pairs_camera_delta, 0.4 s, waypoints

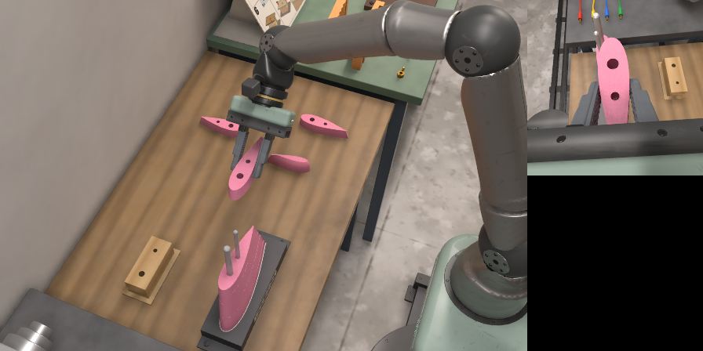R -31 -14 1125, -27 95 16, -92 -31 23, 32. Base. Camera 1985, -2 -58 -81

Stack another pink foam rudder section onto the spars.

position x=-20 y=+93 z=-62 rotation rx=-1.0 ry=+0.1 rz=+0.6 grip=-10
